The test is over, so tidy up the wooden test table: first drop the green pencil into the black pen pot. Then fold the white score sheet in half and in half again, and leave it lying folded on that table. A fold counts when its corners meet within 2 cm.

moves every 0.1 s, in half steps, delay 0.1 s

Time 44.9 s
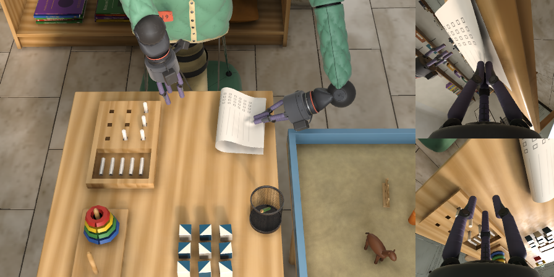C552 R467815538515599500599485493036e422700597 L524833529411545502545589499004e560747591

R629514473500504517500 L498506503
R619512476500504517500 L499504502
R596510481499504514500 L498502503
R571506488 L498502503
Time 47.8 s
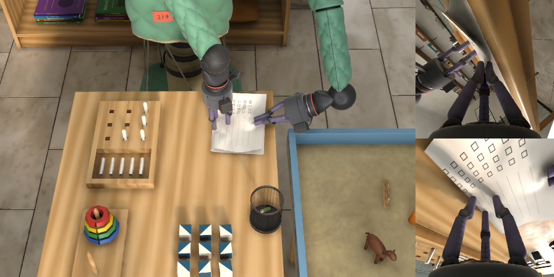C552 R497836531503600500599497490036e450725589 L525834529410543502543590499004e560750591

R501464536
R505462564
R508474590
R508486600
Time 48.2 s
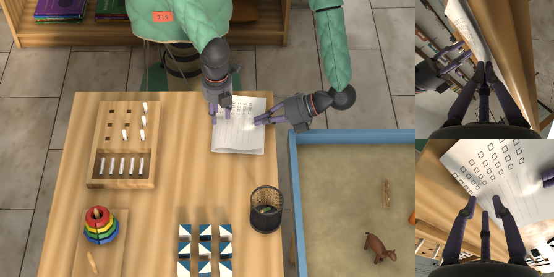C552 R497831537503600500599497490036e449717592 L525835529410543502543590499004e560750591

R505506584
R503524557
R500534530
R500534513
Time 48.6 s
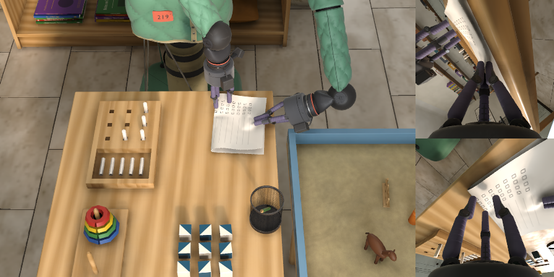C552 R498832549503600499599497490036e449713596 L525835529410543502543590499004e560750591

R498524506
R499508502
R497486500
R497468490
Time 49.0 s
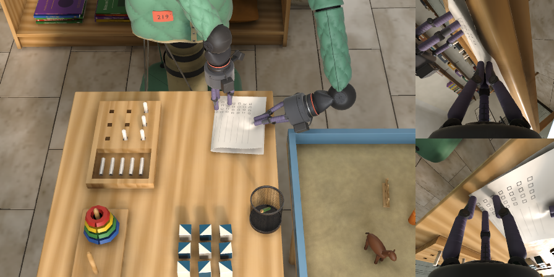C552 R498836550503600500599497490036e450715595 L525834529410543502543590499004e560750591

R493462455
R491466418
R486480385
R484488367
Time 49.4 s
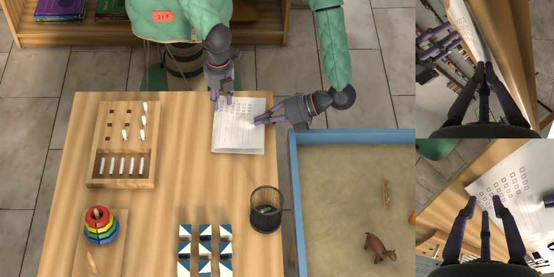C552 R498832545503600500599497490036e449715594 L525835529410543502543590499004e560750591

R483490361
R484494367498500499500
R487508393
R490524423
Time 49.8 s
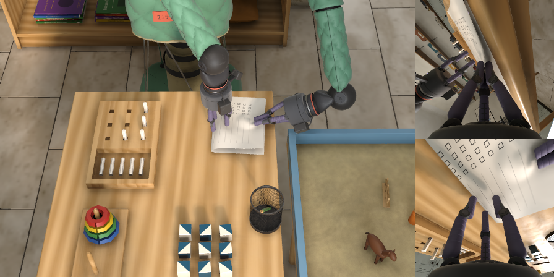C552 R495830521503600500599497490036e450732586 L525835529410543502543590499004e560750591

R494534458
R497536480
R498524496
hold
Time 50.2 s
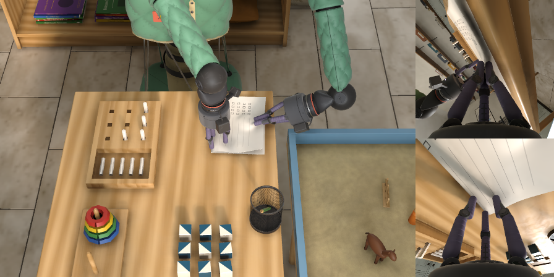C552 R495835513503600500599497490036e452741584 L525835529410543502543590499004e560750591

hold
R498506503
hold
hold
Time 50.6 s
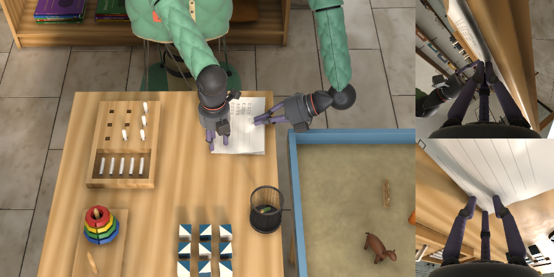C552 R495836513503600500599497490036e452742584 L525834529410543502543590499004e560750591

hold
L498490503500500500506
L498482503500500500517
L498480503
hold
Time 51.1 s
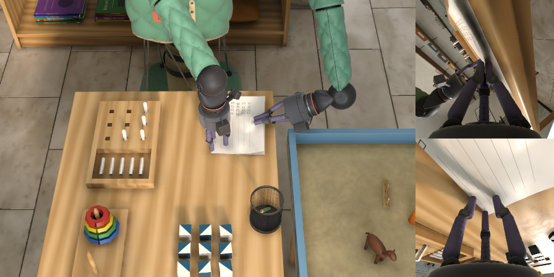C552 R495836513503600500599497490036e452742584 L524834529410543502543590499004e560749591

hold
hold
hold
L502496501
L519494501
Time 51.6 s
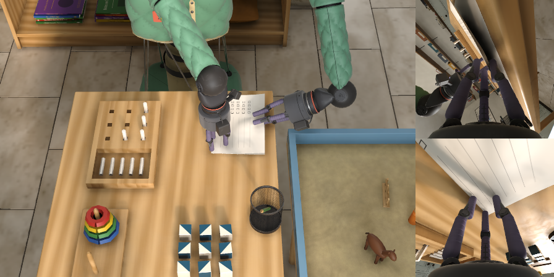C552 R495836513503600500599497490036e452742584 L524832529410543502543590499021e560748591

L539492501
R496504505 L562486501498502496500
R496500505 L570480499496506492508
R496490505 L554470500490516483500
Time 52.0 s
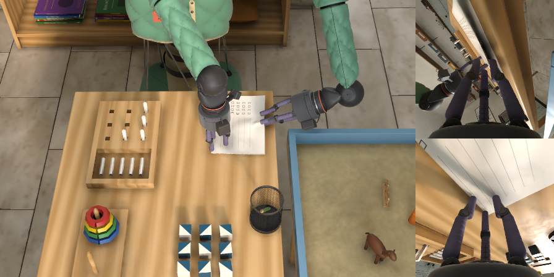C552 R495836513503600500599497490036e452742584 L531831529410544502544590498021e562749592

R496480505500500500503 L533464502486524475514
R498470503 L512458504483528470500
R498464503 L503454502479530467516
R498462503 L500454503479530467500
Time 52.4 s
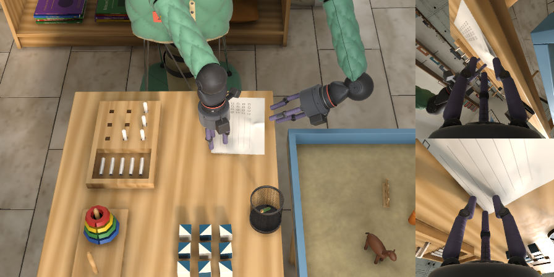C552 R494833513503600500599497490036e452740584 L537826528417555509554583486037e562745592

R498464503498500499504 L498456503479532467507
R494464505 L496456502481532466500
R490464507500500497500 L493458502481532466506
R479466515 L490462503479532465500
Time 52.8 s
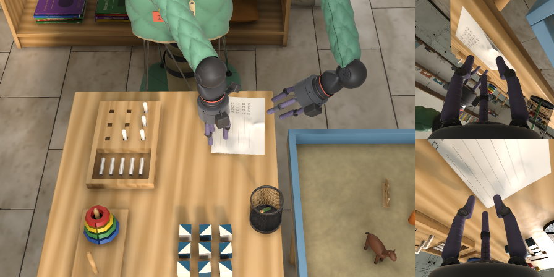C552 R494828513503600499599497490040e451736585 L537820528431571515564570467049e558732592

R465468521501498496500 L484470505481532466503
R438468534500498493500 L472484504479532467500
R412468545500498487500 L459494505479532467503
R392470555499498484500 L449504505479530467500
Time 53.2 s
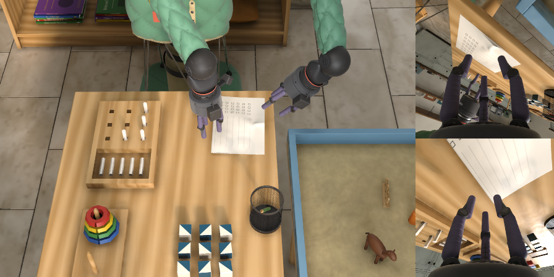C552 R488824516506600499599494491040e446727585 L534816529448584517568553449056e553721593

R383470560499496484500 L444508506478530466500
R381472564499496484500 L444510506479530465500
R381472564499496484497 L444510506479532465505
R381472564500496483497 L445510504481532466500e448466496
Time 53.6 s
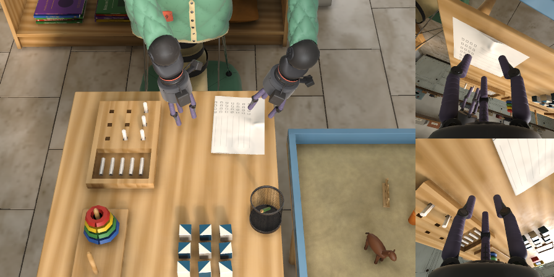C552 R470819525515599498599485493040e428711590 L526818529467593514566533432059e545713594

R378472564500496483500 L444510506479532467503e449468495
R378472564502496484500 L445510504479530467500
R381472564501496486500 L445512504479530467500
R390472558501496486500 L452522502481526471500
